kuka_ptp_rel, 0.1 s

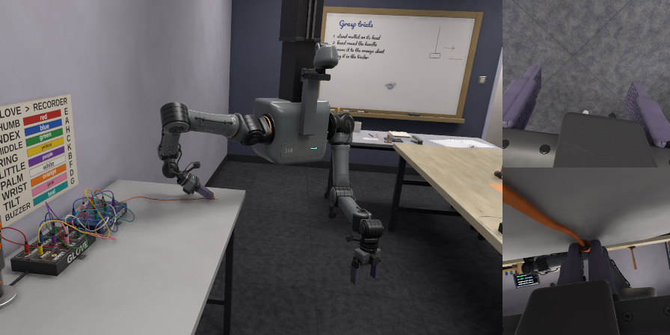R joints 142 71 76 123 60 49 -169, -59 -373 820, 29 76 -57, -93 36 1, 10. L joints 16 -6 -24 80 7 -97 19, 489 49 614, 0 0 -100, 0 -100 0, 94. Torso joints 283. Base. Camera 1416 -1002 1436, -83 47 -29, 48 88 5

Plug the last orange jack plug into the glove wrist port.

R: PTP_REL {A1 -0.41, A2 -1.67, A3 -1.13, A4 0.87, A5 1.16, A6 0.34, A7 -0.01}
R: GRIP(0.0)
